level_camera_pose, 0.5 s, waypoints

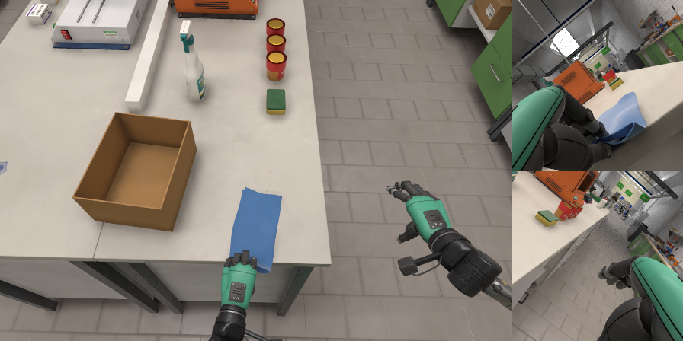R 342 681 319, -6 91 41, -11 -41 90, 96, tips 15 -12 123, 21 106 124, 4 106 125, -12 107 122, -28 104 102. L 1 810 242, 11 72 68, -14 69 -71, 0, tips 14 -37 126, 20 -52 126, 3 -52 126, -13 -48 123, -28 -49 109. Camera 832, 2 84 54, 100 -2 0
R586670330494591541489459590096t500500500i500500500m500500500r500500500l500500500 L500703310511572568486569429000t500500500i500500500m500500500r500500500l500500500

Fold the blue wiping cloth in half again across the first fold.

R585670330i500499501r500499500l500501500 L502690320507589545484545412000t502482494i499511496m501505498r500501499
